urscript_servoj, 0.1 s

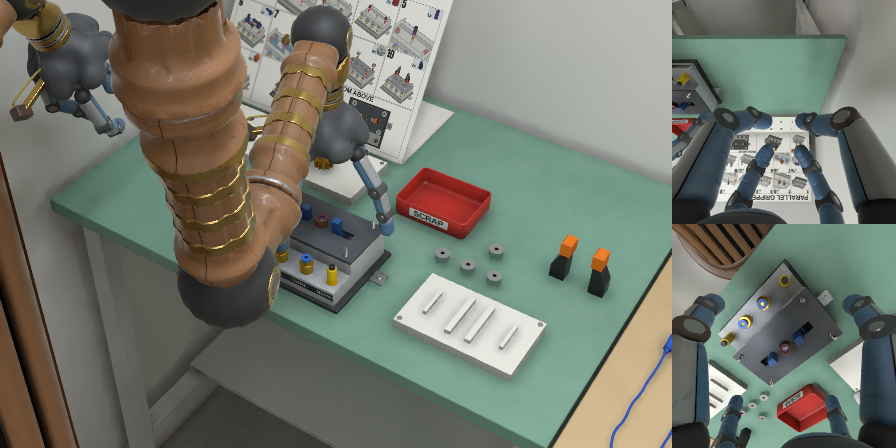R joints -35 7 6 97 -1 -104 18, 524 6 110, 0 0 -100, 99 17 0, 195, tips 0 -110 179, 109 0 179, 0 110 179, -110 0 179. L joints 9 -37 3 144 3 -79 -48, 380 304 221, 46 6 -88, -72 61 -33, 50, tips 0 35 179, 35 0 179, 0 -35 179, -34 0 179. Torso joints 645. Base. Camera -348 -800 1102, 56 50 -66, 67 -74 0
servoj([-0.6114, 0.1244, 0.1123, 1.6899, -0.0176, -1.8155, 0.3228]) # right
rq_move(0) # right
set_thumb([0.000, -0.110, 0.179]) # right
set_index([0.109, 0.000, 0.179]) # right
set_middle([0.000, 0.110, 0.179]) # right
set_ring([-0.110, 0.000, 0.179]) # right
servoj([0.1611, -0.6388, 0.0512, 2.5090, 0.0567, -1.3847, -0.8362]) # left
rq_move(190) # left
set_thumb([0.000, 0.035, 0.179]) # left
set_index([0.035, 0.000, 0.179]) # left
set_middle([0.000, -0.035, 0.179]) # left
set_ring([-0.034, 0.000, 0.179]) # left
set_torso([0.645])
set_base([0.000, 0.000, 0.0000])

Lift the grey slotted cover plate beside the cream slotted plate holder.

servoj([-0.6149, 0.1190, 0.1080, 1.6268, -0.0153, -1.7464, 0.3588]) # right
set_index([0.110, 0.000, 0.179]) # right
set_middle([0.000, 0.110, 0.178]) # right
rq_move(191) # left
set_thumb([0.000, 0.034, 0.178]) # left
set_index([0.035, 0.000, 0.178]) # left
set_middle([0.000, -0.034, 0.178]) # left
set_ring([-0.034, 0.000, 0.178]) # left
set_base([0.000, 0.000, -0.0001])
